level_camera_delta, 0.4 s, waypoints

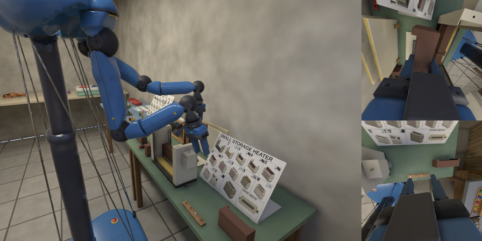R 96 402 759, 29 96 -2, 61 -21 -77, 47. L 99 395 1110, -1 100 -1, -86 -1 -52, 40. Base. Camera 708, 0 32 95, 100 0 0

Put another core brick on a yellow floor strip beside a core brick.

R498498498500500500500 L499494499500499499460 B458488500
